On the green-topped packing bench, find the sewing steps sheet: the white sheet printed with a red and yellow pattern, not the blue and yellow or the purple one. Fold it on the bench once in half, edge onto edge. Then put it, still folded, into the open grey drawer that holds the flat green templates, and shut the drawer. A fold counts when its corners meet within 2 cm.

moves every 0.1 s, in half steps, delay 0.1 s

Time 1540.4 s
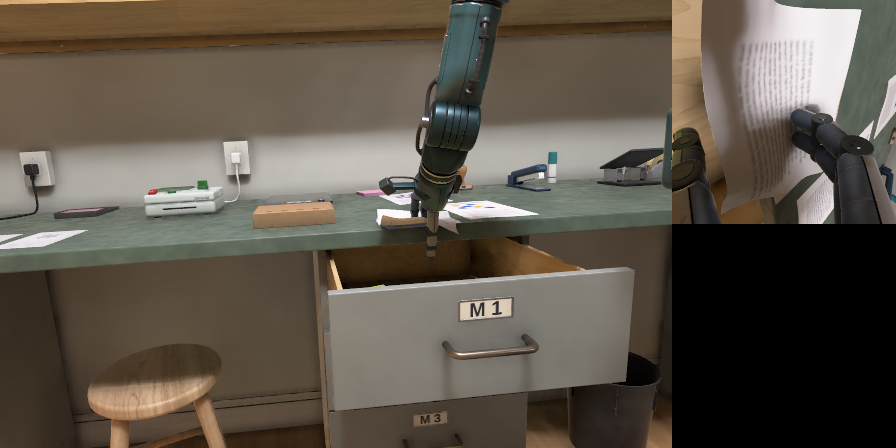C510 R533537439494572569494430571070t500428619i510512624m490513624e553444388

R503508486521500502500e496528484
R504508487523502503500e510532479
R504508484523502503500e510536473
R506508483521500502500e513532473
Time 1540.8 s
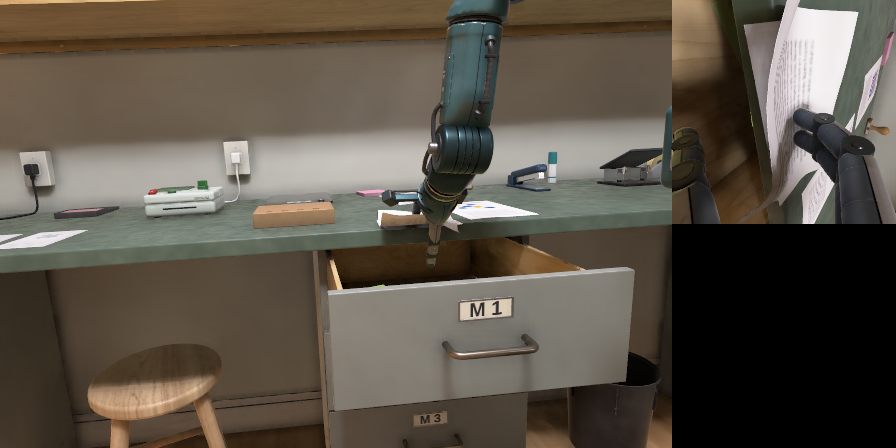C510 R533538436493556582496417556071t500428619i510514625m490514624e552453383

R503506486518500501500e504526479
R503504492511500500500e501514487
R501504496e504502493
hold
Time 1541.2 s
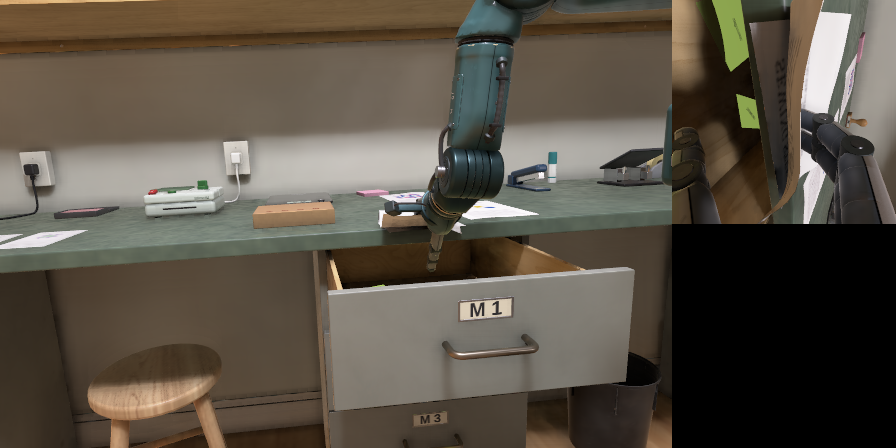C510 R534539434493547588496412547070t500428619i510513624m490513624e553458380

hold
hold
hold
Rt500508502
Rt500509504
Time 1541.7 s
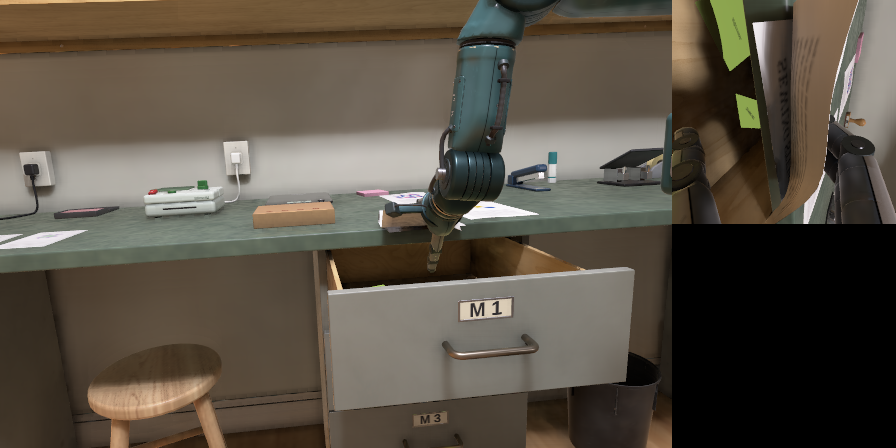C510 R534539434493547588496412546070t500429619i510513625m490513624e553458380

Rt500527509
Rt500533507
hold
Rt500520500
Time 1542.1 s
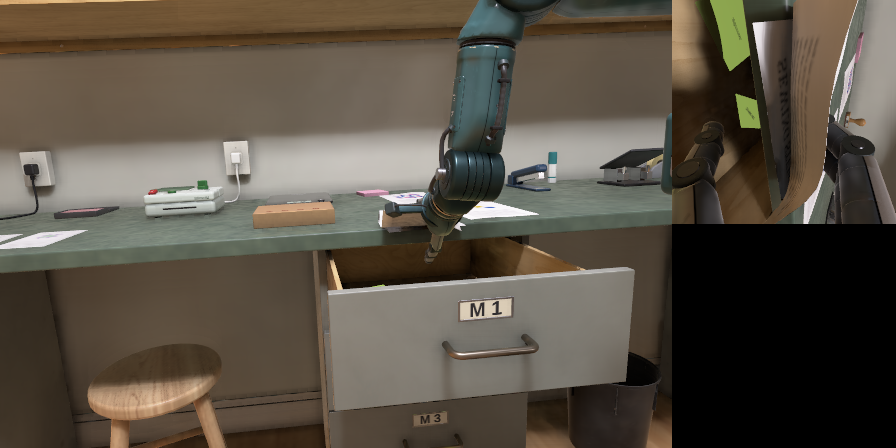C510 R534539434493547588496412546041t500458628i510513625m490513624e553458380

Rt500515497
Rt500513496
Rt500512495
hold
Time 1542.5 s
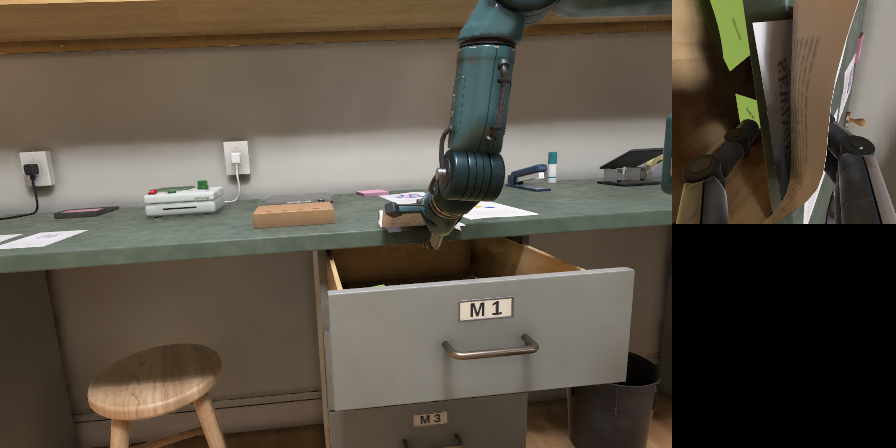C510 R534539434493547588496412546024t500475626i510513625m490513624e553458380

hold
hold
R503504494
R503504492
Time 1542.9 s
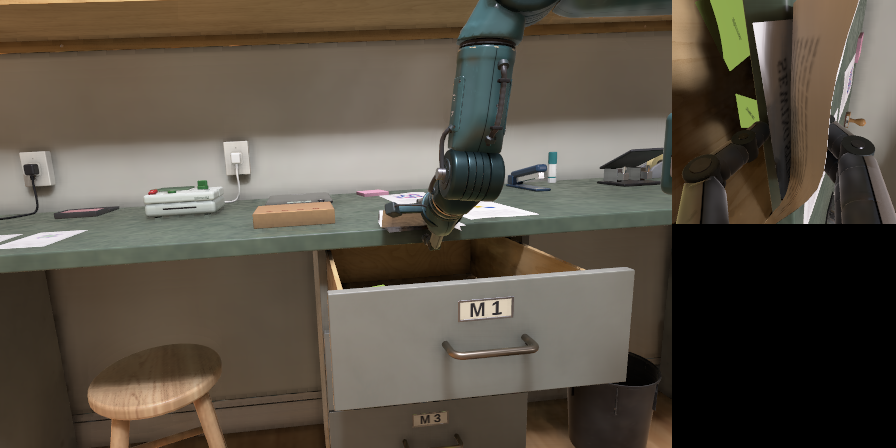C510 R534539434493547588496412546017t500482622i510513625m490513624e553458380

hold
R503502497
hold
hold
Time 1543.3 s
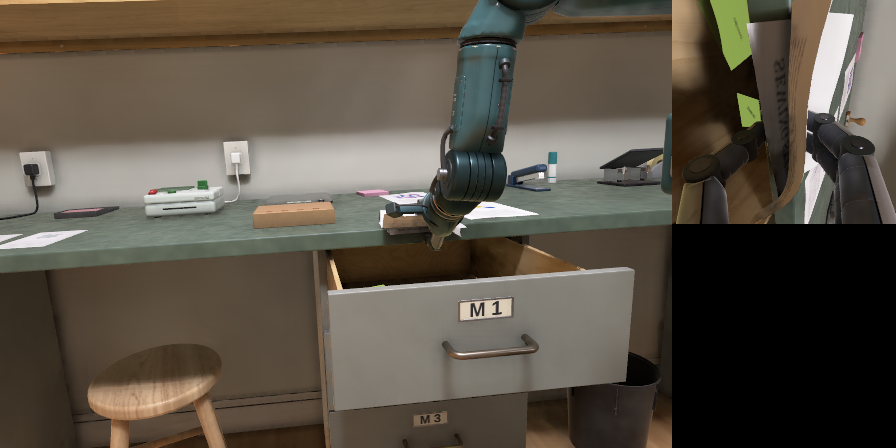C510 R534539433493547588496412546017t500482622i510513625m490513624e553458379

hold
Rt500508500i500493499m500493499
Rt500513499i500490497m500490497
hold
hold
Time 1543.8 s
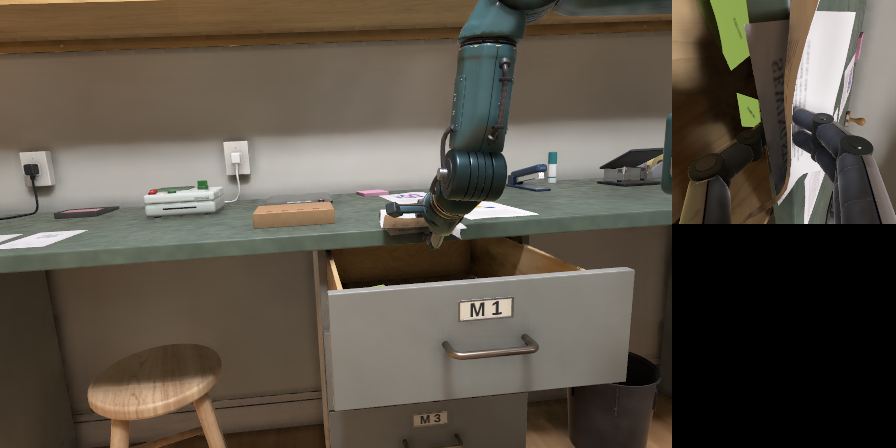C510 R534538433493547588496411546010t500488622i510512625m490512624e553458379

R501506499m500492497
hold
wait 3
Rt500507496i500487494m500487494
hold
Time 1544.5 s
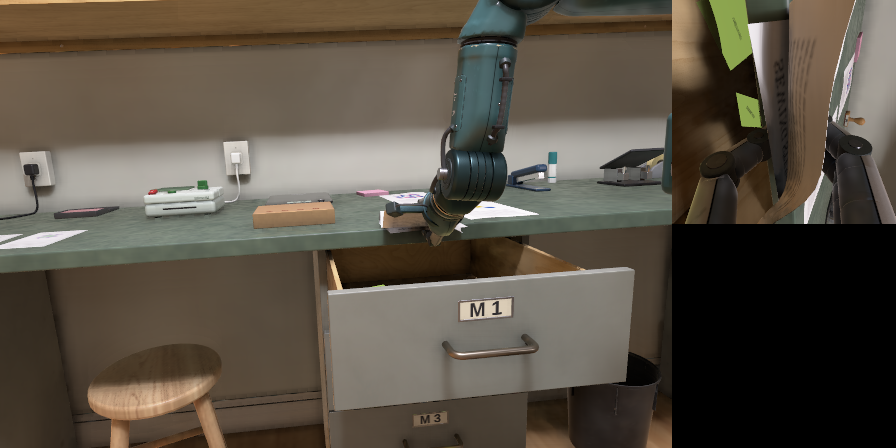C510 R534538433493546588496411546003t500494621i510512624m490511624e553458379

Rm500487493
Ri500487493
hold
hold
Rm500487494
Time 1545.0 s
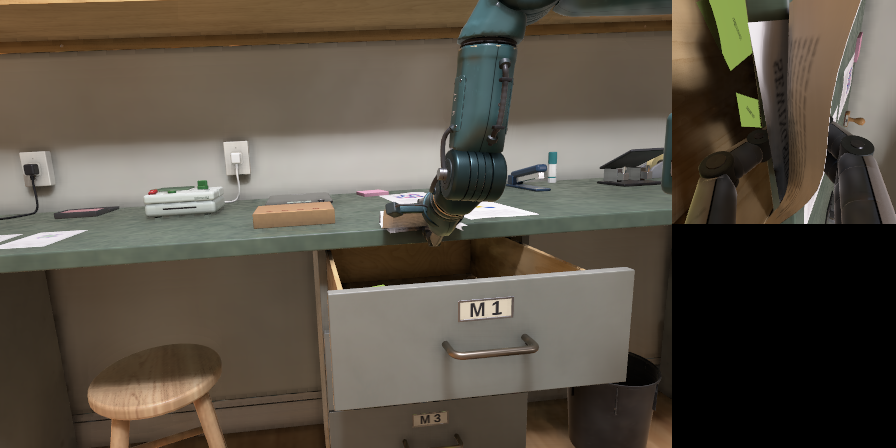C510 R534538433493546588496411546003t500494621i510511623m490511623e553458379

Ri500487494
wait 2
R501496499497500500500
R503486497494500500500
R503476497494500500500e523464500
R503468494494500500500e525460497
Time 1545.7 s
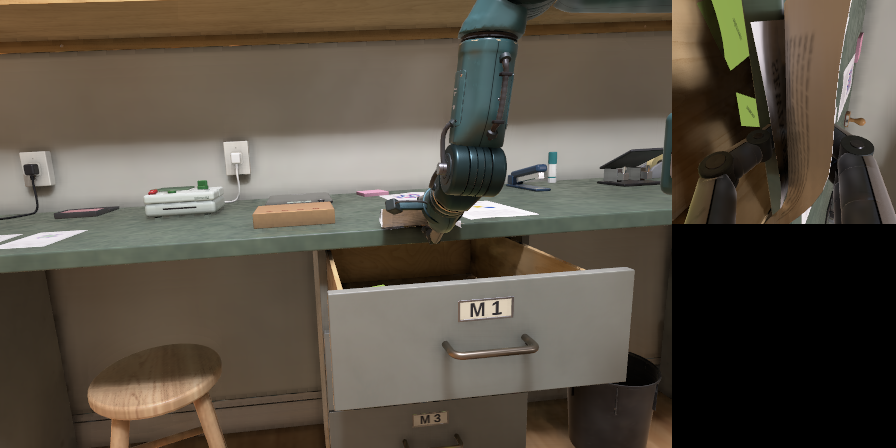C510 R534537432493548587496412548001t500494621i510509622m490508622e554456379

R503468494486500500500
R501470496476500498500
R503466494472502497500
R503466492472500497500
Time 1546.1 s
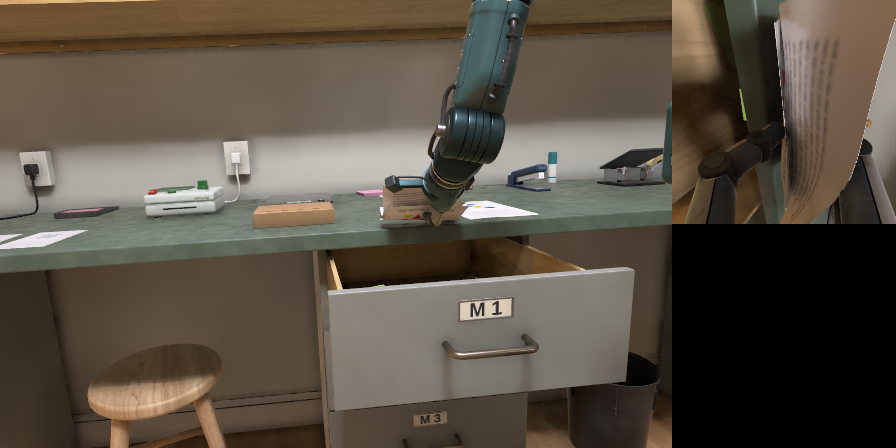C510 R534530432493557582495418557000t500494621i510508622m490507621e559445380

R503468489472500497500
R503472489470500498500
R503478486470500498500
R504480484472500497500
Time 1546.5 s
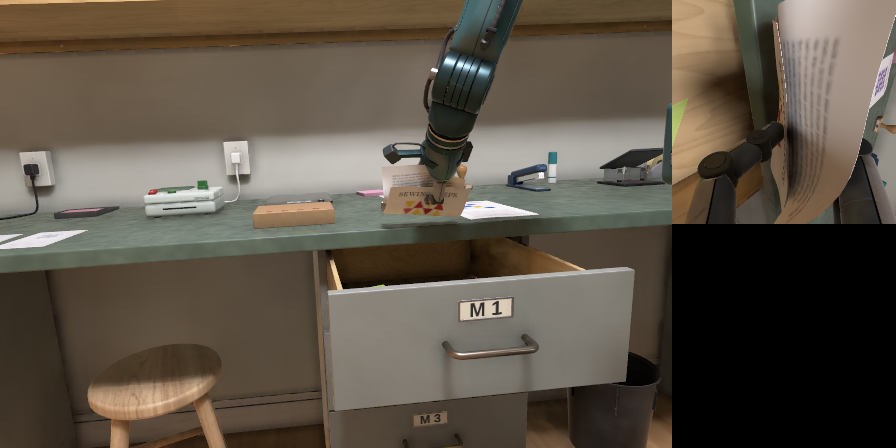C510 R534522429494576565494435576000t500494621i510508622m490507621e567431382

R504482484472500497500
R503482483472500497500
R503486486477500497500
R503492489484500499500
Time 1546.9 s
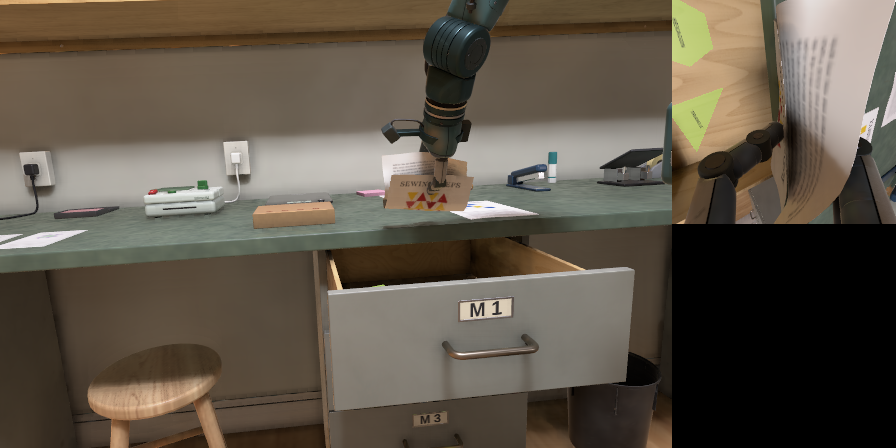C510 R534519426496587549493451587000t500494621i510508622m490507621e570426382

R503496494492500500500
hold
hold
R504516496499500499500
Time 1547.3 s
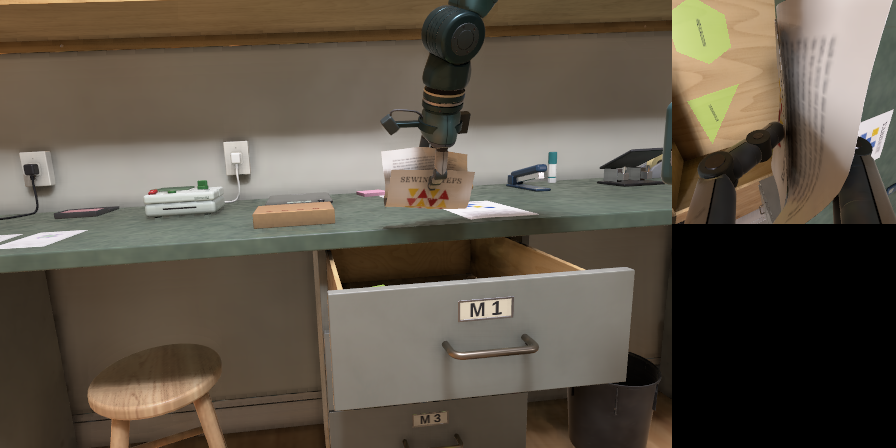C510 R534517424496591542493458590000t500494621i510508622m490507621e571424382

R504532493496500499500
R504546493494500500500
R506556492492500500500
R506560489492500500500
